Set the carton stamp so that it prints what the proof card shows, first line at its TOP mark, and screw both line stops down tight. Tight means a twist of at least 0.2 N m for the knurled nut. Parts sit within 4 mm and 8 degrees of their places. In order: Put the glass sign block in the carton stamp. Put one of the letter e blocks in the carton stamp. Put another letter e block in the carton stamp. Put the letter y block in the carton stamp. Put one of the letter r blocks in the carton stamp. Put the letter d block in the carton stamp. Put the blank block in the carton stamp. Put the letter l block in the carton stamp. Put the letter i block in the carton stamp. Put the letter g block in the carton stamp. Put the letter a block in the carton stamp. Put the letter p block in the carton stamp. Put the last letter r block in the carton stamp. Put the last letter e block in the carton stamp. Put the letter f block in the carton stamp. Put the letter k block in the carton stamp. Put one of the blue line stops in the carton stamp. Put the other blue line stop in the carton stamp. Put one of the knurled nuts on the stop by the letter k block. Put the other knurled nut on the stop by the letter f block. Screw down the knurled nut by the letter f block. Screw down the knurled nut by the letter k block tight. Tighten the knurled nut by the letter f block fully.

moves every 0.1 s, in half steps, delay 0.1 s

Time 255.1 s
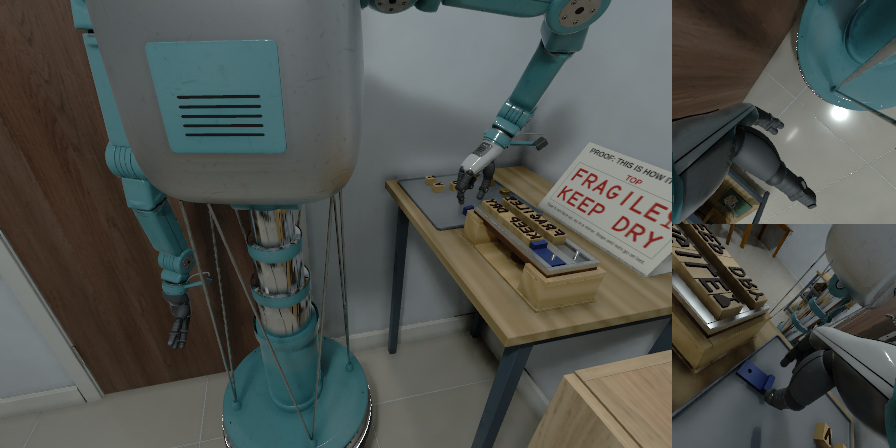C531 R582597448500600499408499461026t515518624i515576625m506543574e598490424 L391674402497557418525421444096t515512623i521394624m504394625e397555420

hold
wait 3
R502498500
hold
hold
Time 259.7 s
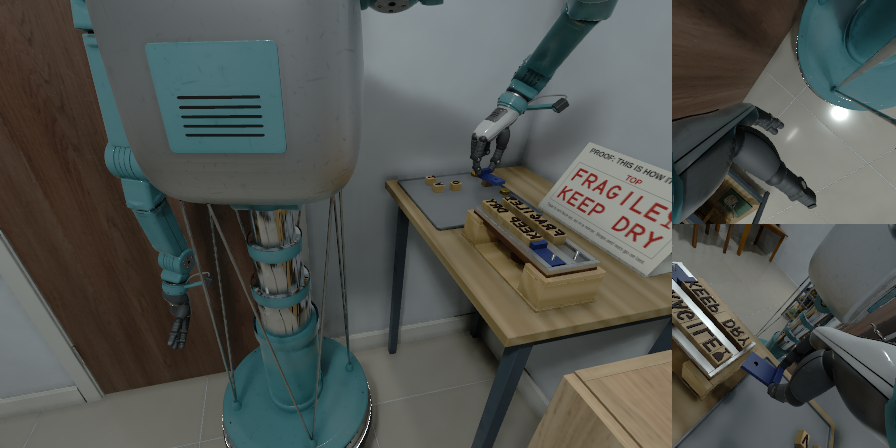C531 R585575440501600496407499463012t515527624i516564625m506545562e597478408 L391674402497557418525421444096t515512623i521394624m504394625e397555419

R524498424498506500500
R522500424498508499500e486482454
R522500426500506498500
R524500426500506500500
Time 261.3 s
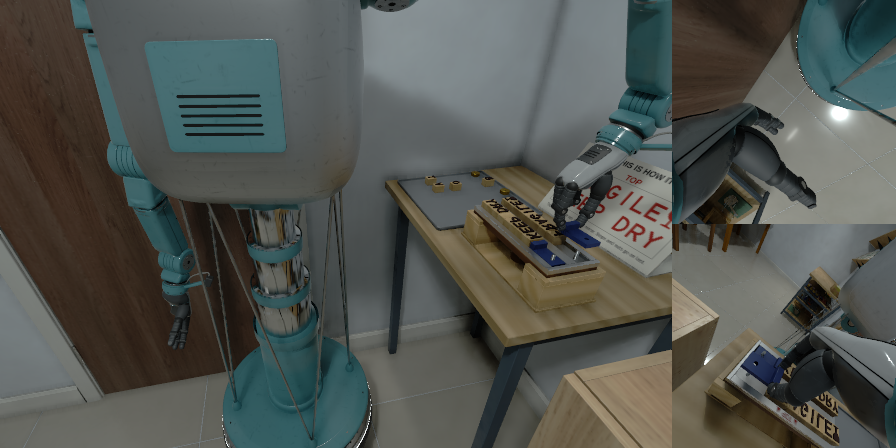C531 R602577384501600494402500479012t515527624i516564625m506545562e588471384 L391674401497557418525421444096t515512623i521394624m504394625e398555421

R500510502
R500508500
R500506502
hold
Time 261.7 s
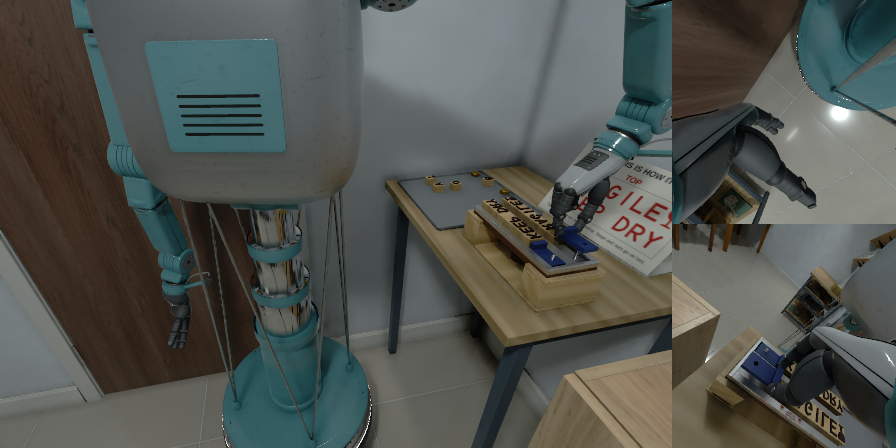C531 R603579384501600494402500479012t515527624i516564625m506545562e589473385 L391674402497557418525421444096t515512623i521394624m504394625e398555421

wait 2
R498502500
R499504502
R499504502
hold
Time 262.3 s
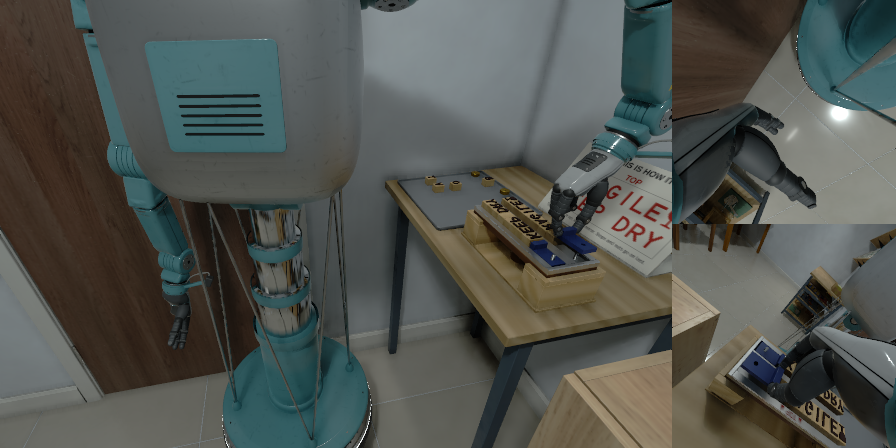C531 R602580385501600494402500479012t515527624i516564625m506545562e589474385 L391674402497557418525421444096t515512623i521394624m504394625e398555421

R498502500
hold
hold
Rt504520494
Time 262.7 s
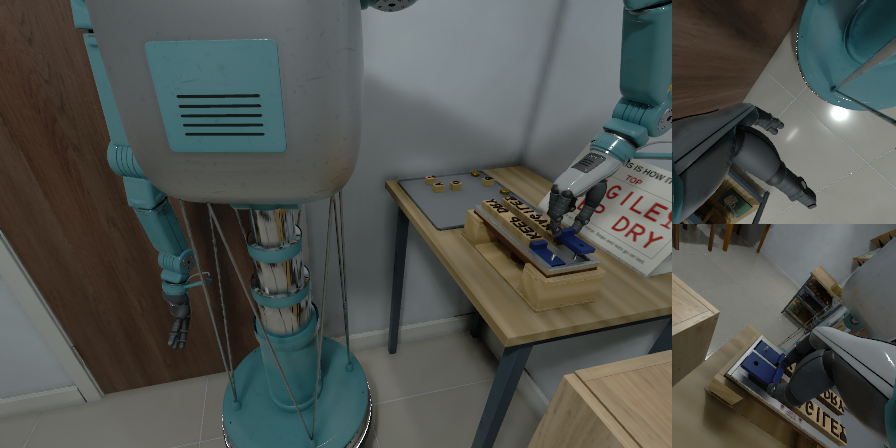C531 R602580385501600494402500479012t515527624i516564625m506545562e589474385 L391674402497557418525421444096t515512623i521394624m504394625e398555421

hold
hold
R500502500
R500504500
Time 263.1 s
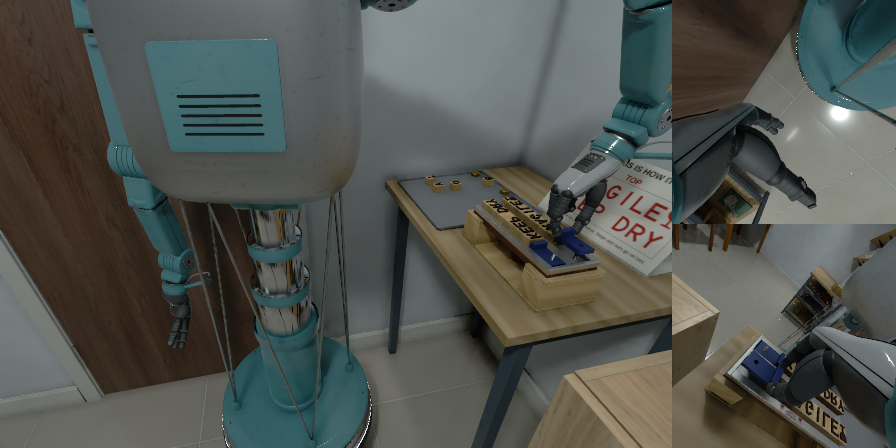C531 R602580385501600494402500479012t517527624i516564625m506545562e589474385 L391674402497557418525421444096t515512623i521394624m504394625e398555421

R500506502
R500506500
R500508500
R500508500
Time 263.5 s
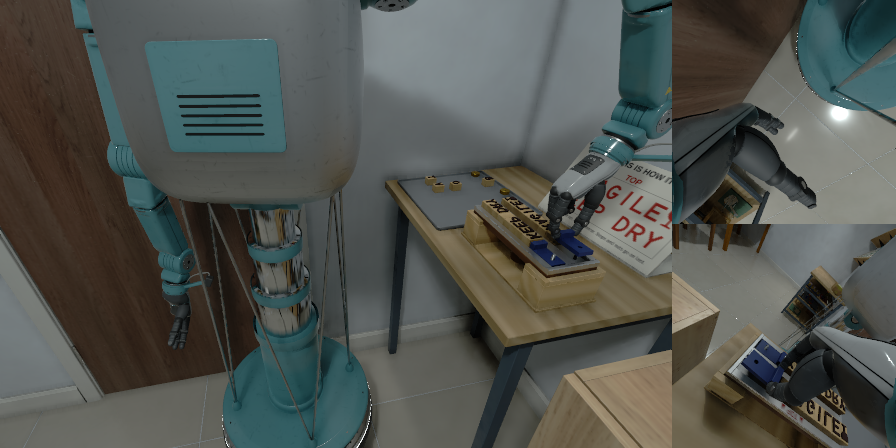C531 R602581385501600494402500479012t517527624i516564625m506545562e590475386 L391674402497557418525421444096t515512623i521394624m504394625e398555421

R500508500e500510498
R500508500
R500508498t501520494e496512491
R500508500
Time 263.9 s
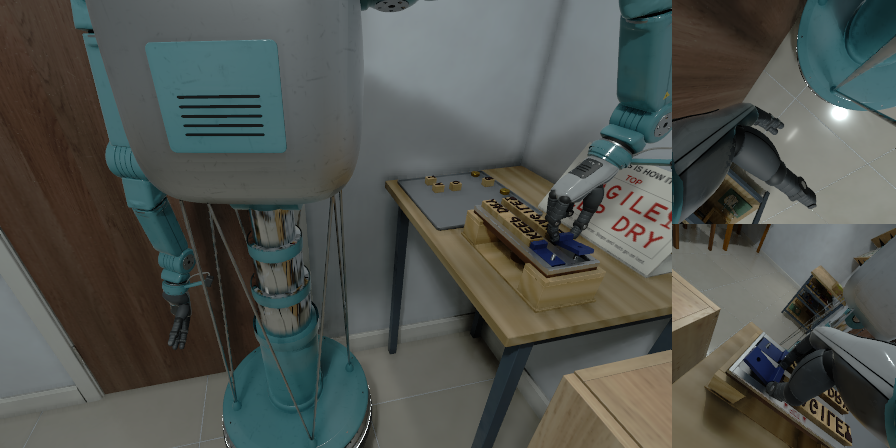C531 R602583385501600494402500479012t517527624i516564625m506545562e590476386 L391674401497557418525421444096t515512623i521394624m504394625e397555420

R500508500e496512491
R500506500
R500504500e495512489
hold
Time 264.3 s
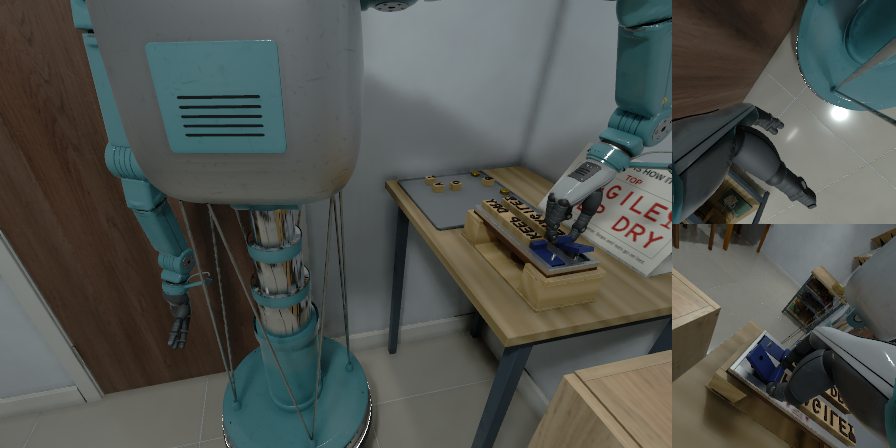C531 R602585385501600494402500479012t517527624i516564625m506545562e589479384 L391674402497557418525421444096t515512623i521394624m504394625e397555419

R500502500
hold
hold
hold
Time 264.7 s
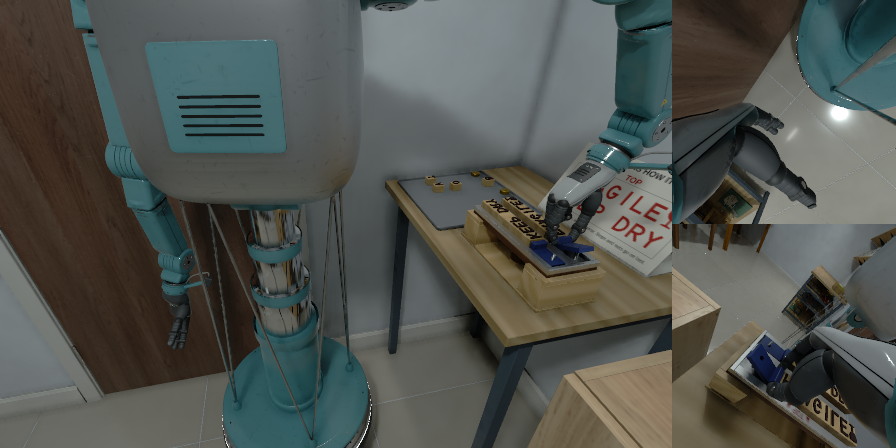C531 R602585385501600493402500479012t517527624i516564625m506545562e589479383 L391674402497557418525421444096t515512623i521394624m504394625e397555420

hold
Rt500510497i501490497
Rt499500500i500499500
Rt500499500i500501500
Rt500499500i500502500
Rt500498500i500502500
Ri500502500
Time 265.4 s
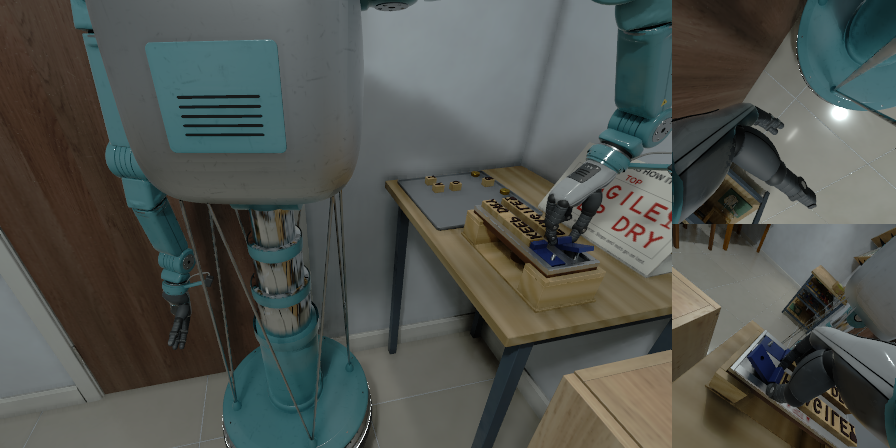C531 R602585385501600493402500479015t516525624i516567625m506545562e589479383 L391674402497557418525421444096t515512623i521394624m504394625e397555420

Rt500498500
Rt500499500i500502500
Ri500501500
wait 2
R500498500496500499500
R500498502489500499500
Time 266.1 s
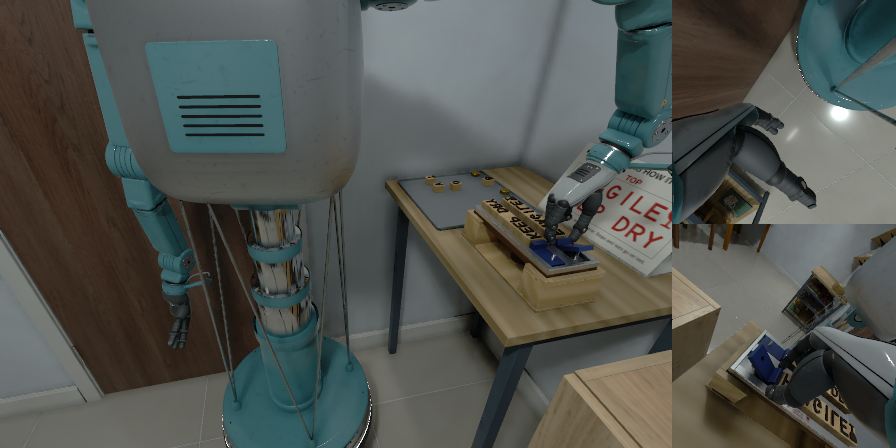C531 R602585385501600494402500479018t516524624i516569625m506545562e589480383 L391674402497557418525421444096t515512623i521394624m504394625e397555420

R501498506481500497500i500501500m500499504
R500500506476500496500t499500500m500499506
R498500509472498495500i499501500
R498500509467500494500m500500506
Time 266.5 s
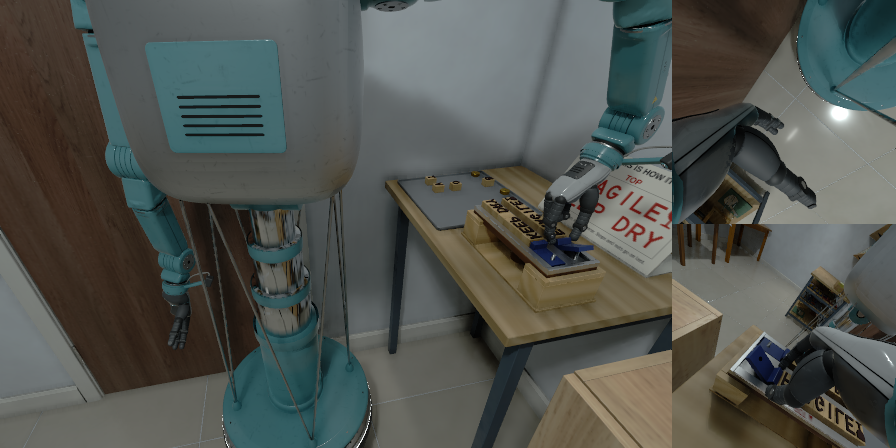C531 R602585386504598481402500479018t516524624i516569625m506544566e591479388 L391674402497557418525421444096t515512623i521394624m504394625e397555420

R498502507469500493500m500500506
R500502506472500495500m500500502
R500502506476500496500m500500502e515508552
R499504504481500497500m500500502
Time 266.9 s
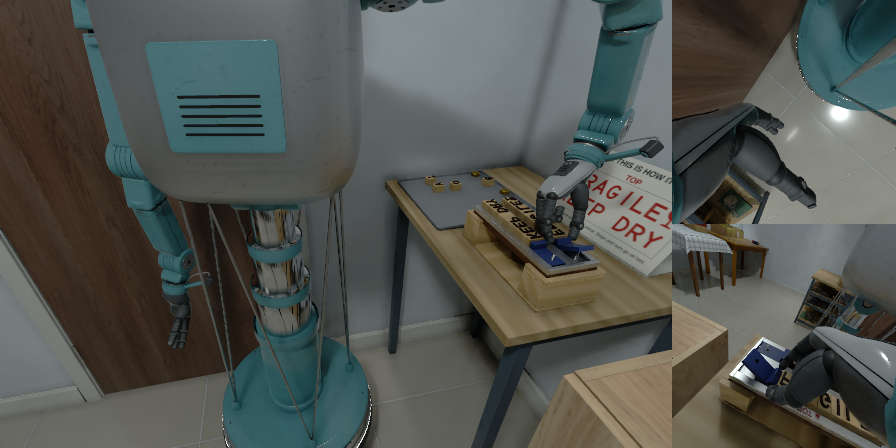C531 R602585386508591460402499479018t515523624i515570625m506543572e595480398 L391674402497557418525421444096t515512623i521394624m504394625e397555420

R499504502489500499500
R499502502496500499500
hold
R500500500
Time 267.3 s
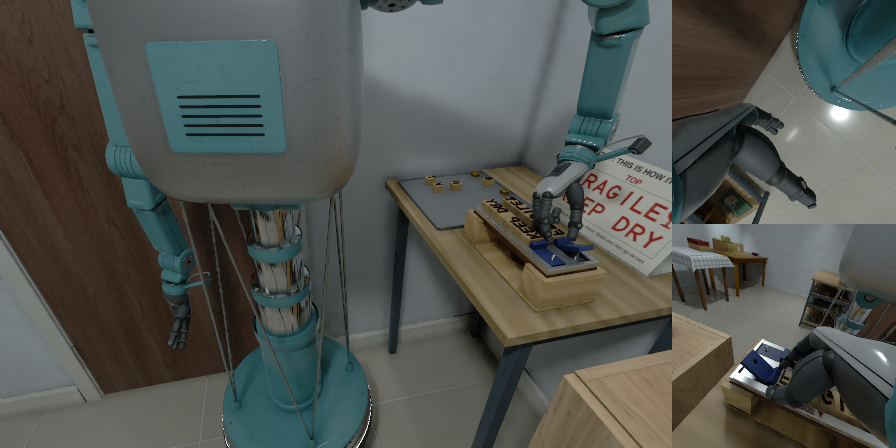C531 R602585387509587452402499479018t515523624i515570625m506543574e597481404 L391674402497557418525421444096t515512623i521394624m504394625e397555420

hold
R501500496
R500500494
R500500494e502496508
hold
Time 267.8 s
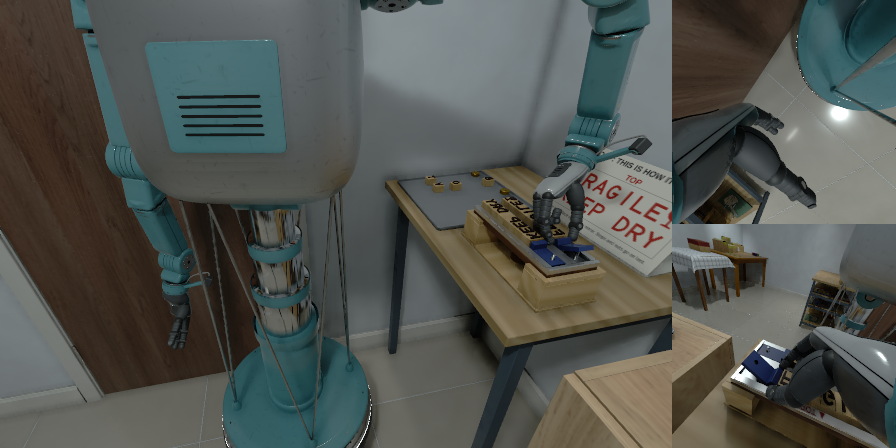C531 R602585386510587452402499479018t515523624i515570625m506543574e597481404 L391674402497557418525421444096t515512623i521394624m504394625e397555420

R500502498
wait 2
Rt499500500i500497500
Ri500495500
hold
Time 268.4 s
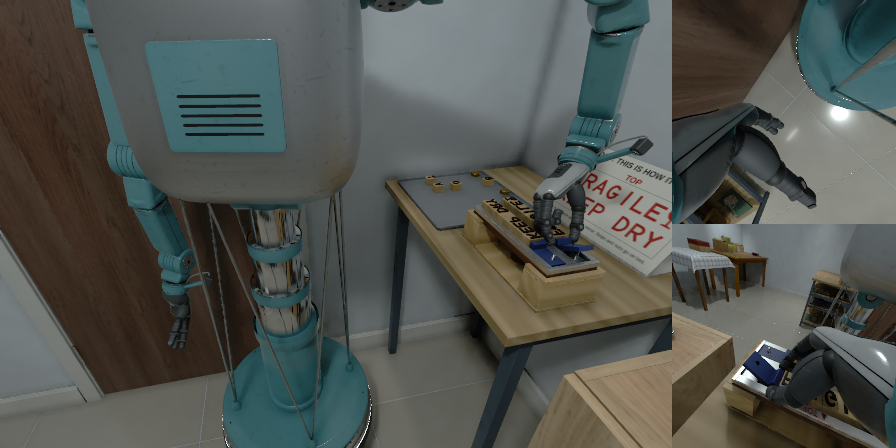C531 R602585386510587452402499479019t515523624i515570625m506543574e597481405 L391674402497557418525421444096t515512623i521394624m504394625e398555421

Ri500494500
Ri500494500
Ri500494500
Rt501507499i501493498
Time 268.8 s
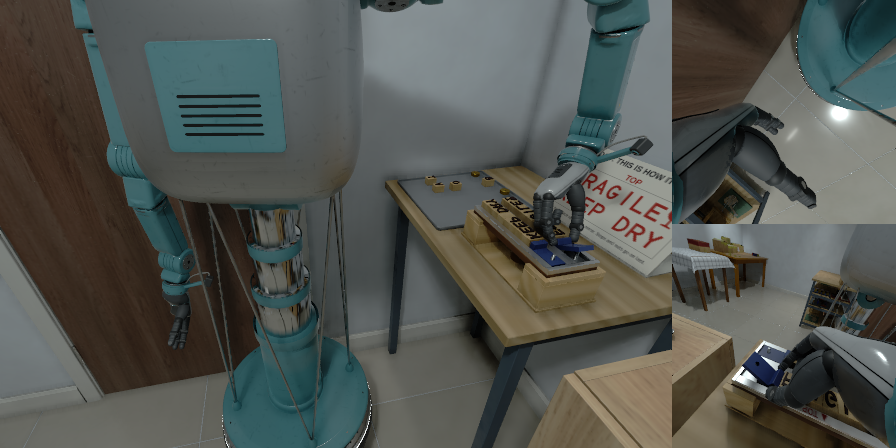C531 R602585386509587452402499479017t515522624i515565626m506543574e597481405 L391674402497557418525421444096t515512623i521394624m504394625e397555421

Rt502520495i503483493m500500498
R502500501t503531490i505473488m500500497
Rt503533489i505472488
Ri505472488m500500497e502498508
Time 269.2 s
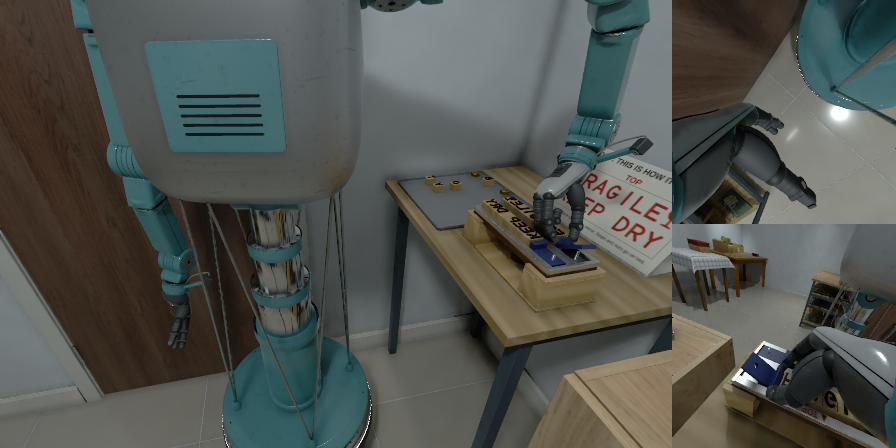C531 R602585386510587452402499479013t515525624i515562625m506543572e597481405 L391674402497557418525421444096t515512623i521394624m504394625e397555421

Rt503527491i505475489m500500497 Le498500492
Rt501519495i503481493m500500497
Rt501512497i502487496m500500497
Rt501516496i503484494m500500497
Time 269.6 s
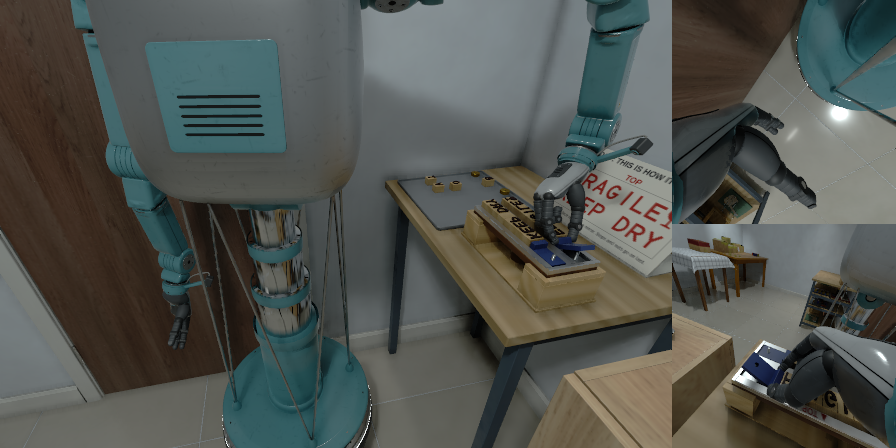C531 R602585386509587452402499479012t515526624i515563625m507544569e597481405 L391674401497557418525421444096t515512623i521394624m504394625e397555420

Rt501513497i502487496m500500497
Ri502486496m500500497
R501496498m500500497
R501492498500498500500m500501498e500492500
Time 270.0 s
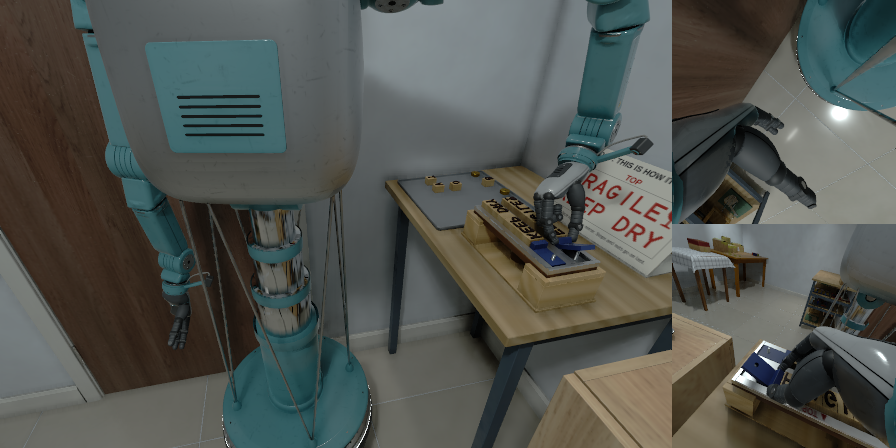C531 R602585386510587452402499479013t515525624i515563625m507544565e597481405 L391674401497557418525421444096t515512623i521394624m504394625e397555420

R501490498502498501500
R500490498507498502500
R499488496515500502500
R500488494523500502500
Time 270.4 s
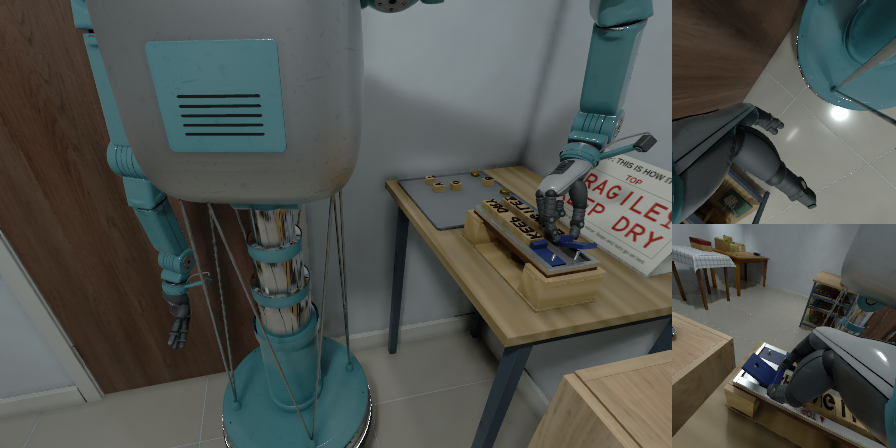C531 R602583385509588454403499477013t515525624i515563625m507544563e597478404 L391674402497557418525421444096t515512623i521394624m504394625e397555421

R499488494530500503500
R499488496532500504500
R499490494532498504500
R500494494530498505500
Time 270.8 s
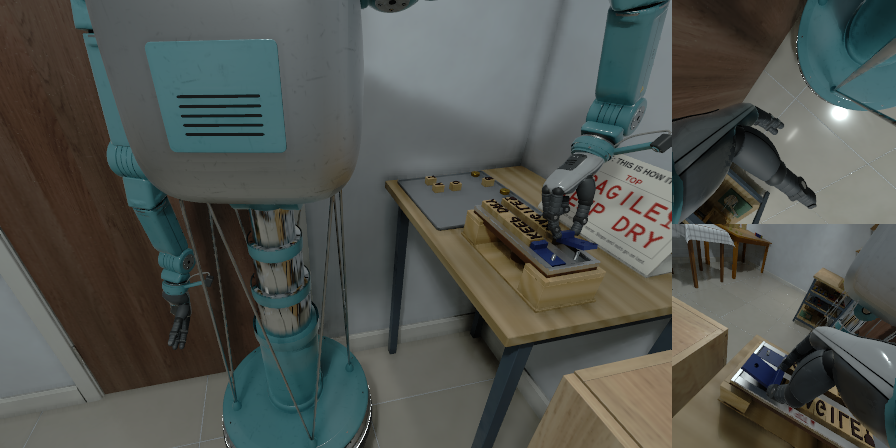C531 R602581385507596472403501477013t515525624i515563625m507544563e593473394 L391674402497557418525421444096t515512623i521394624m504394625e397555421

R500496494526500504500
R501496496520500505500
R500498498513500503500
R500500498506500500500
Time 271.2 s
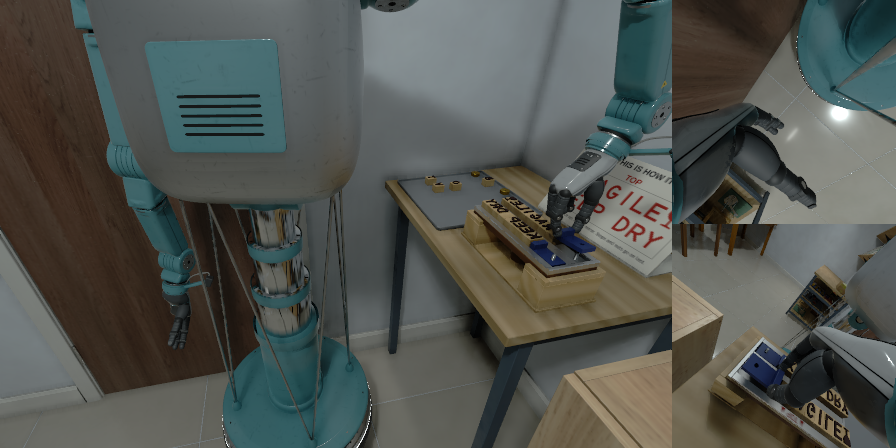C531 R602580385504600491403502477013t515525624i515563625m507544563e590472386 L391674402497557418525421444096t515512623i521394624m504394625e397555421

hold
hold
R500502502
R501502504500502500500
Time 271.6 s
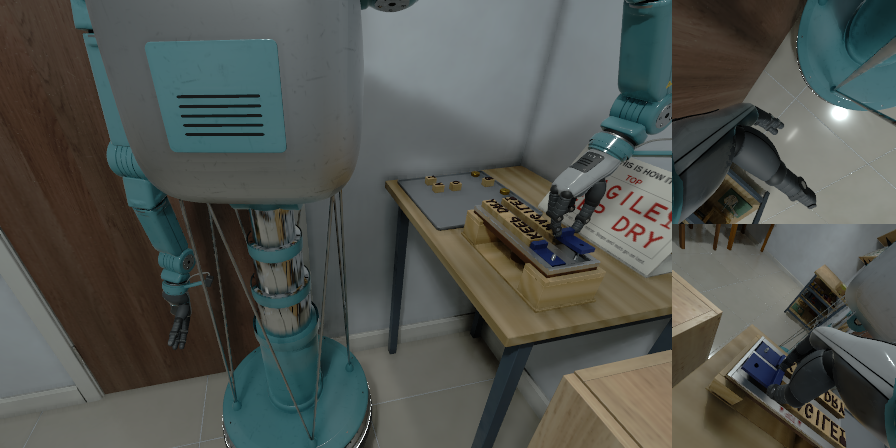C531 R602580384504600494403502477013t515525624i515563625m507544563e589472385 L391674402497557418525421444096t515512623i521394624m504394625e397555421

R501504504
hold
R500502500
hold
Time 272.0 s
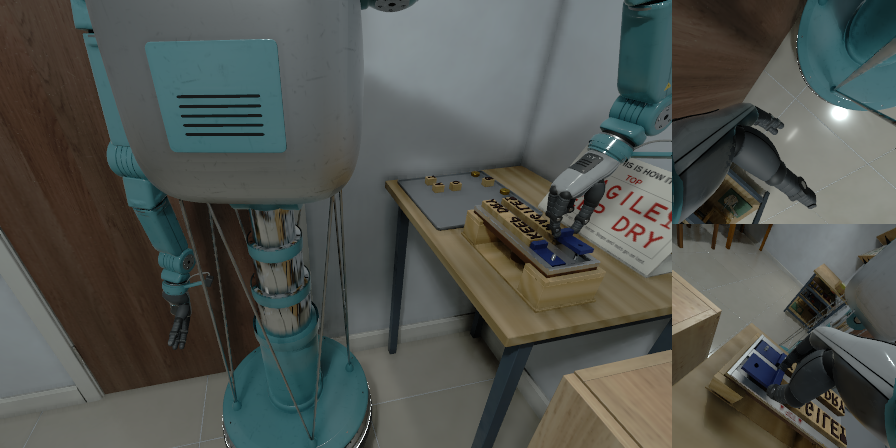C531 R602581385504600494403502478013t515525624i515563625m507544563e589472385 L391674402497557418525421444096t515512623i521394624m504394625e397555421

hold
R500502498
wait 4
R500502498
hold
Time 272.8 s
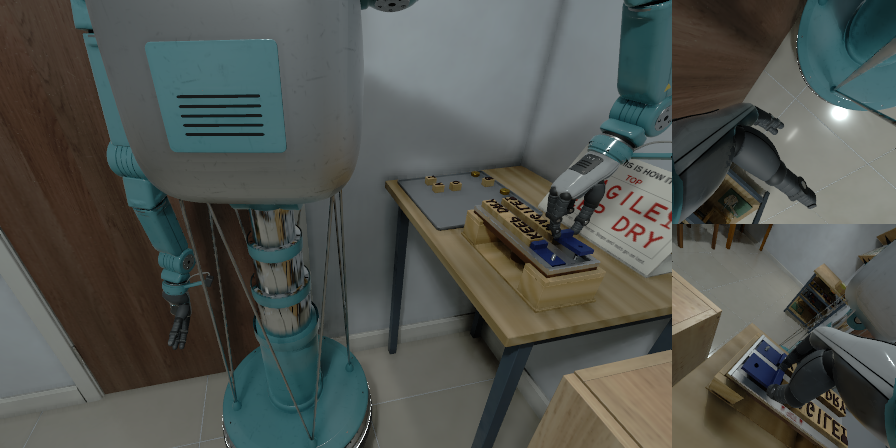C531 R602581385504600494403502478013t515525624i515563625m507544563e589473385 L391674402497557418525421444096t515512623i521394624m504394625e397555421

R500502500
R500504500
R500504500
R500502500
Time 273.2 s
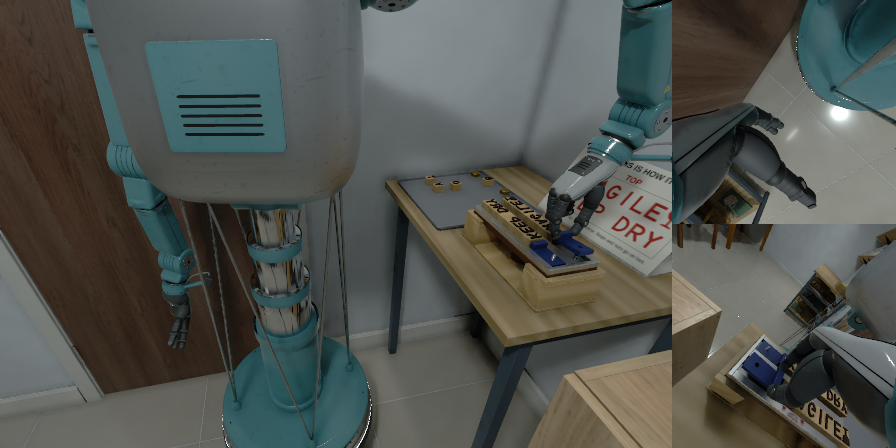C531 R602582385504600494403502478013t515525624i515563625m507544563e589473386 L391674402497557418525421444096t515512623i521394624m504394625e397555421

hold
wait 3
R500502500
hold
hold
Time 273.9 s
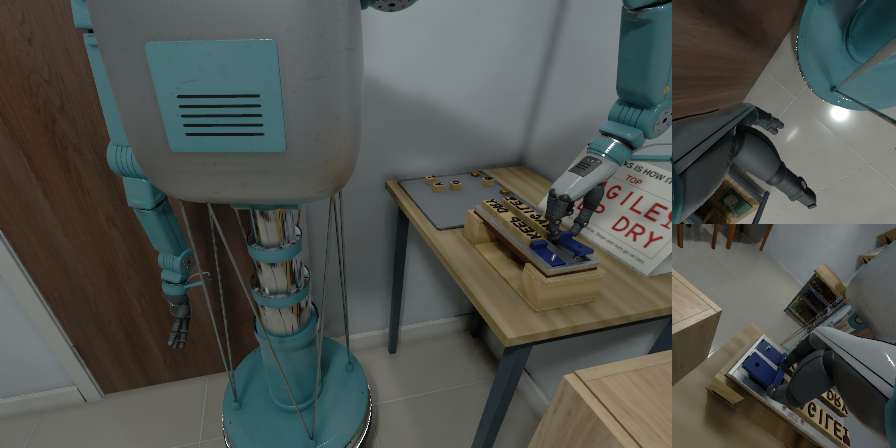C531 R602582385504600494403502478013t515525624i515563625m507544563e590473386 L391674402497557418525421444096t515512623i521394624m504394625e397555421

R500500500
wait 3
R500500502
hold
hold
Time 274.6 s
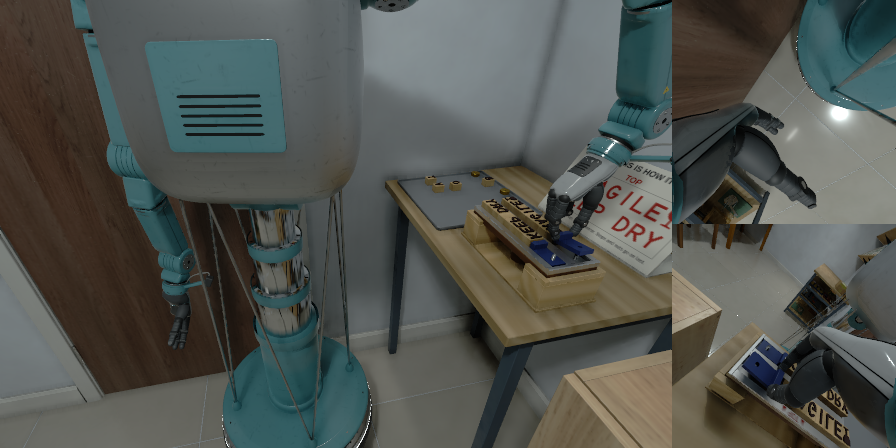C531 R602582385504600494403503478013t515525624i515563625m507544563e590473386 L391674402497557418525421444096t515512623i521394624m504394625e397555421

hold
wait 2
R500502500502500501500
R500504500e495508489
R500504498 Le498500492
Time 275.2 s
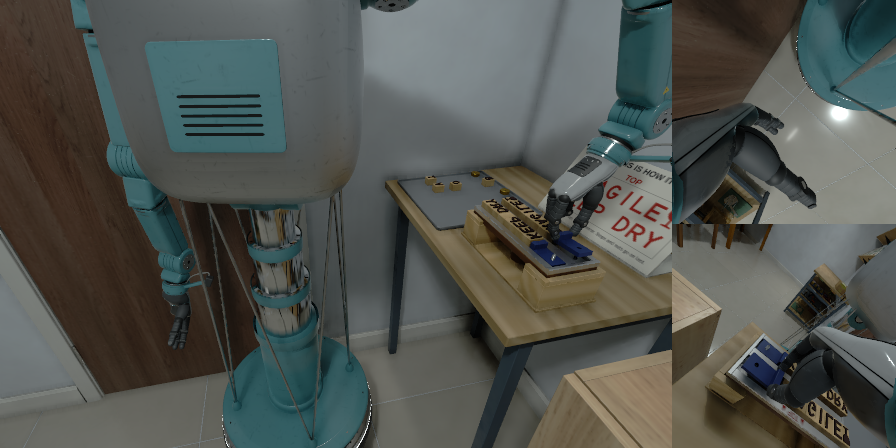C531 R602582385503600495403502478014t515525624i515563625m507544563e590474386 L391674402497557418525421444096t515512623i521394624m504394625e397555421

R500504498502502500500e492510486
R500506500 Le498500492
Re495510489
R500504502
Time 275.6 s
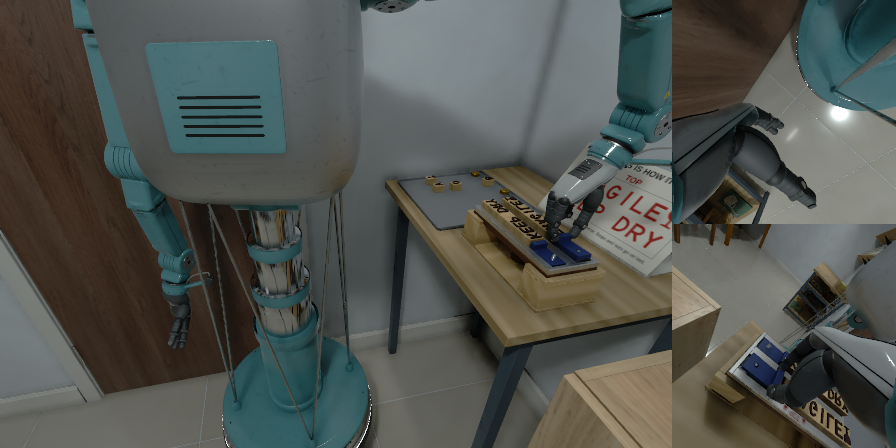C531 R602583385503600496402502479014t515525624i515563625m507544563e588476383 L391674401497557418525421444096t515512623i521394624m504394625e397555419

hold
hold
hold
R498498500500496502500
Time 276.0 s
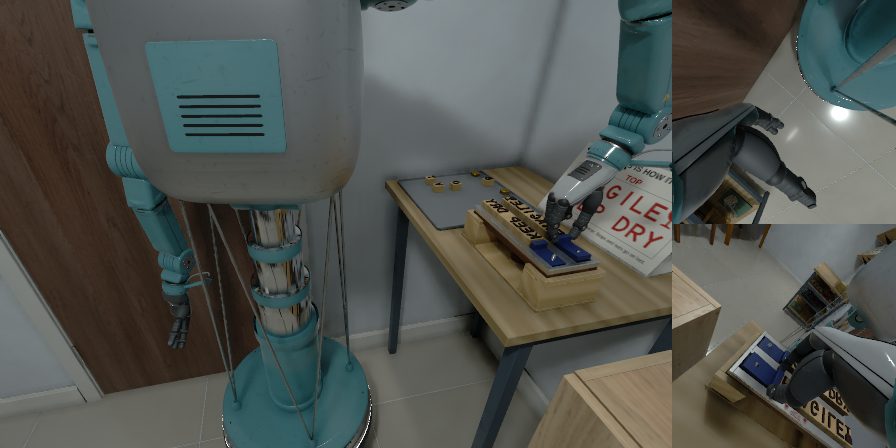C531 R602584385503600496402503479014t515525624i515563625m507544563e588477382 L391674402497557418525421444096t515512623i521394624m504394625e397555420

R498500499500494502500
R498500499500494500500
R498502500
R500504500t500517495i503484494m500501499
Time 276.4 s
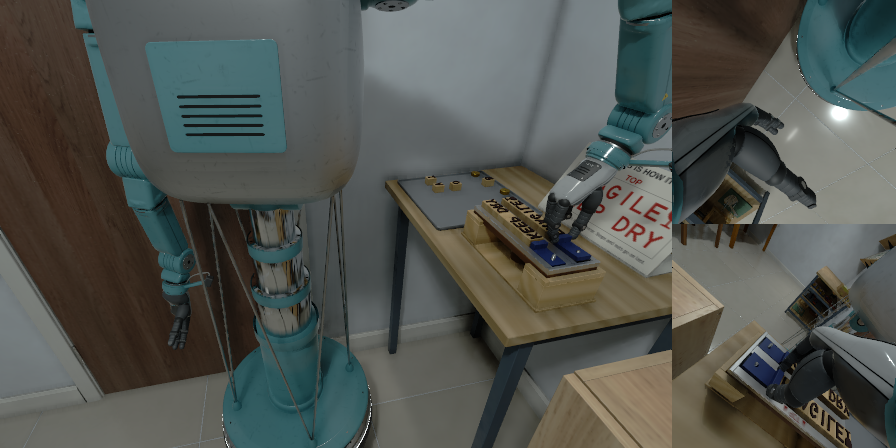C531 R602584385503600496403502475014t516525624i515562625m507544563e588476383 L391674402497557418525421444096t515512623i521394624m504394625e397555420

R500506500t500521494i503481493
R500506498t500519495i503483494
R500504500t500514497i502488496
R498502500
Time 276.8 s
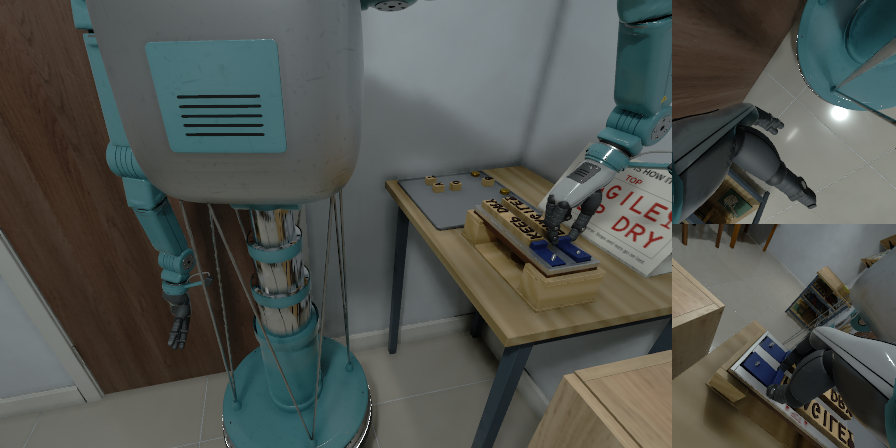C531 R602585385503600496403502475014t515525624i515562625m507545562e588477383 L391674402497557418525421444096t515512623i521394624m504394625e397555420

Rt500517496i503484495
Rt500521494i503481493
Rt501524493i504479492
Rt501519495i503483494
Rt500506499i501494499
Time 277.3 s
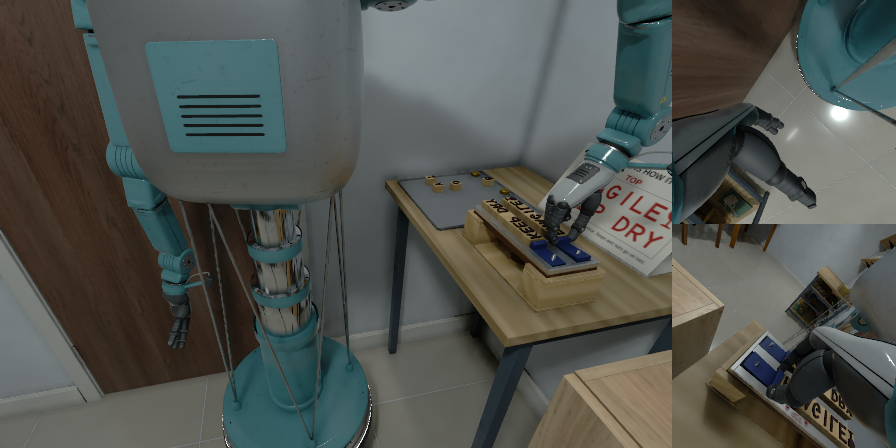C531 R601585385503600496403502475014t515525624i515562625m507545562e588477383 L391674402497557418525421444096t515512623i521394624m504394625e397555420

Rt500499500i499501500
Rt499498500i499501500
Rt500498500i500502500
Rt500498500i500502500
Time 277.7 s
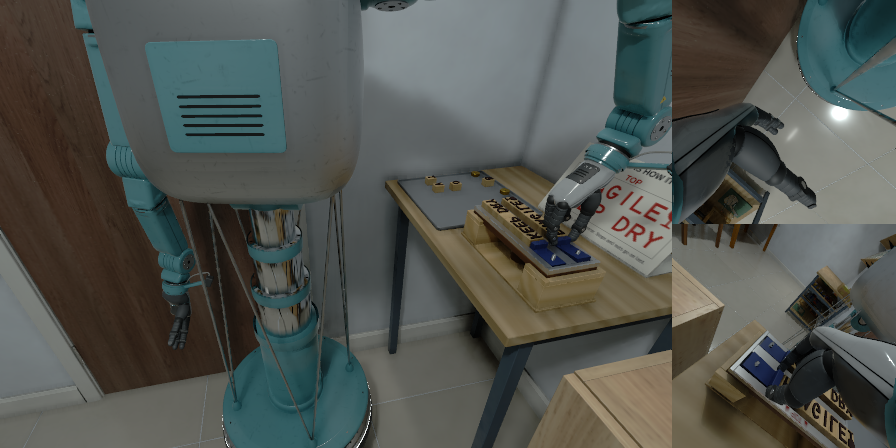C531 R601585385503600496403502475017t515523624i516563626m507545562e588477383 L391674402497557418525421444096t515512623i521394624m504394625e397555420

Rt500497500i500504500
hold
Ri500504500m500499502
Rt500501500i500504500m500499503
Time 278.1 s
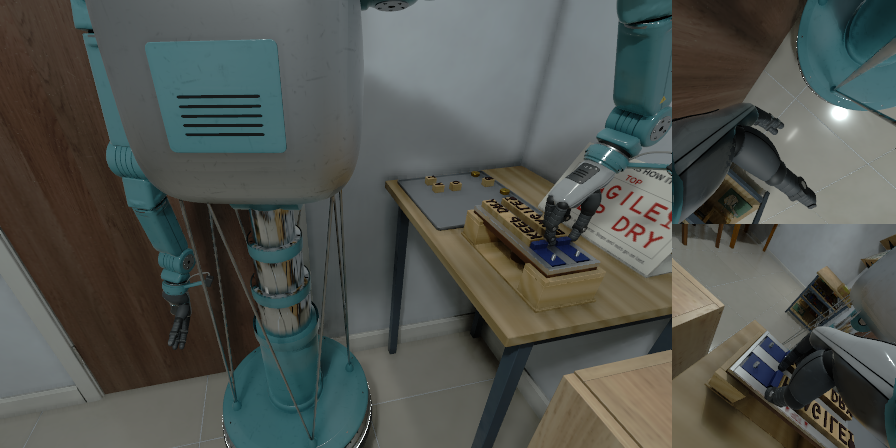C531 R601585385503600496403502475021t515520624i516567626m507545562e588477383 L391674402497557418525421444096t515512623i521394624m504394625e397555420

Rt500502500i500504500m500499503
Ri500505500
hold
Rt500501500
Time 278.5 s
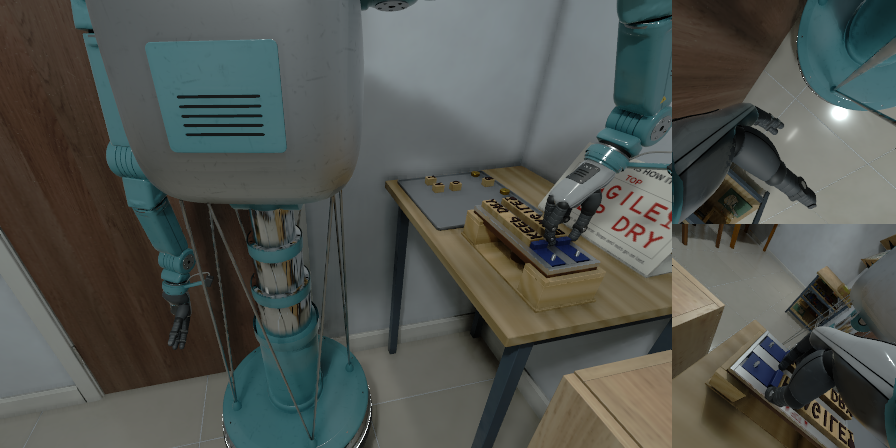C531 R601585385503600496403502475020t515521624i516568625m507544565e588477383 L391674402497557418525421444096t515512623i521394624m504394625e397555420

Ri499505500
Ri499505500
hold
Ri499505501e489512482
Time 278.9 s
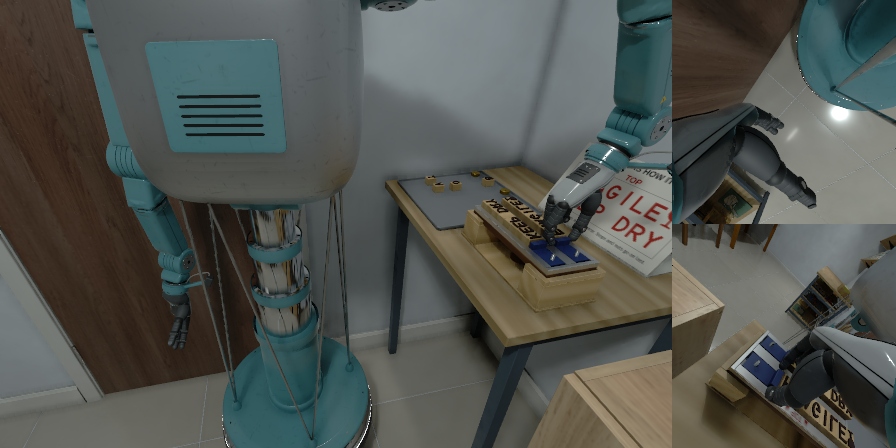C531 R601585385503600496403502475020t516522624i516569625m507544566e588477383 L391674402497557418525421444096t515512623i521394624m504394625e397555420

Re478526464 Le499500496
Re473534457
Re471538458
Ri500505501e468542463
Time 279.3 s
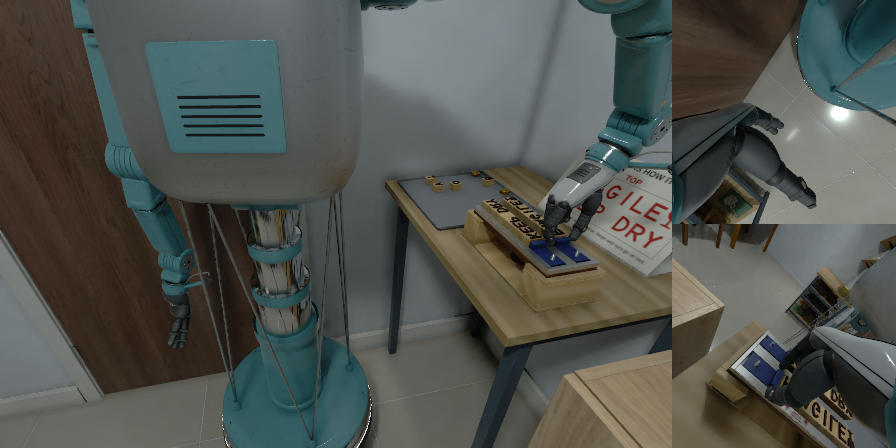C531 R602585385503600496403502475020t516522624i515570625m507544566e585481377 L391674401497557418525421444096t515512623i521394624m504394625e397555420

Re466546465 Le500500500
R498498499e470540473
R498492499
R498482500
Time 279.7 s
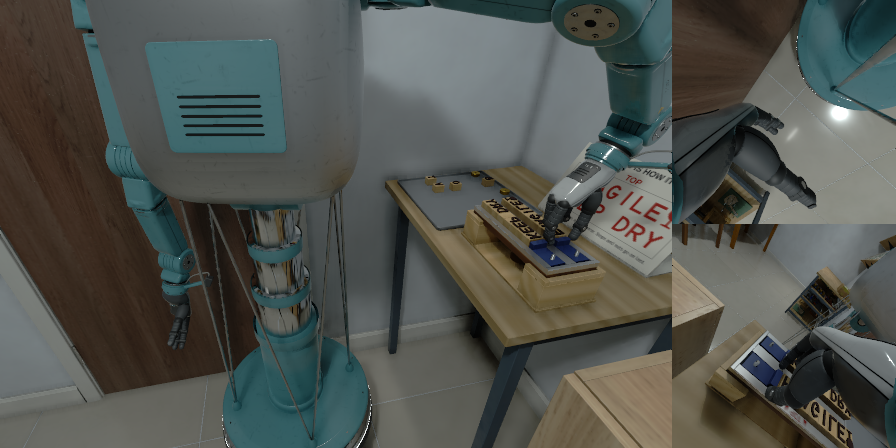C531 R602584385503600497403502475021t516522624i516571626m507544566e578490370 L391674401497557418525421444096t515512623i521394624m504394625e397555420

R500472500500502500500
R500466502500506502500i499500500
R501464506505512505500i500497500m500500503
R504470515505518505500i500496499m500500506
